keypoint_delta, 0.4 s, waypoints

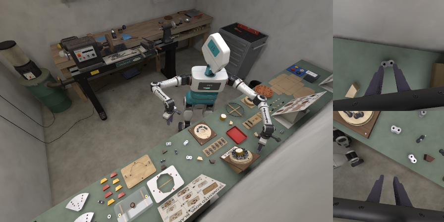R 18 1065 698, 0 100 0, -60 0 -80, 30. L 802 1178 506, 18 97 -15, -64 0 -76, 30. Base. Camera 2095, -1 79 61, 100 1 0

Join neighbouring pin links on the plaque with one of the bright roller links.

R500500500 L503514499478499473522499525 B500500500
